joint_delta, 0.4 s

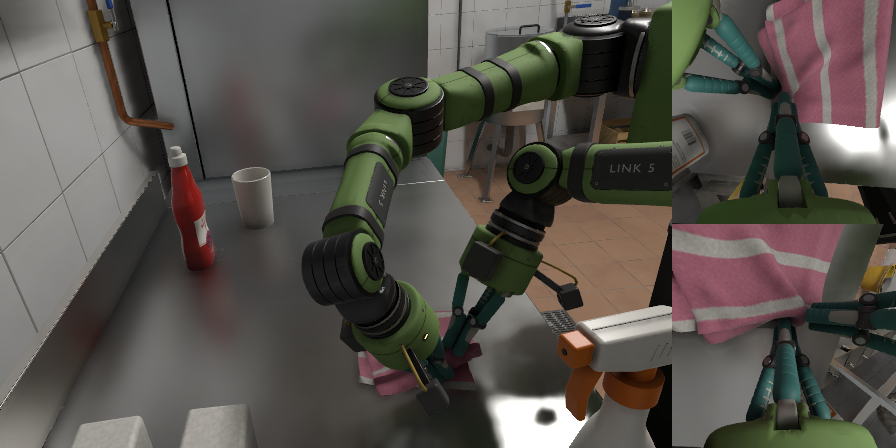R joints 82 34 -99 59 -65 97 -61, 476 -222 24, -49 20 -85, -86 4 51, 2. L joints 89 -17 -105 81 61 -69 74, 441 -219 47, 45 -20 -87, -54 -84 -8, 6. Torso joints 721. Camera 888 3 476, -65 -60 -46, -65 76 -7

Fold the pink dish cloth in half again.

R491503498502496492496498 L483470472491447472529502 T499
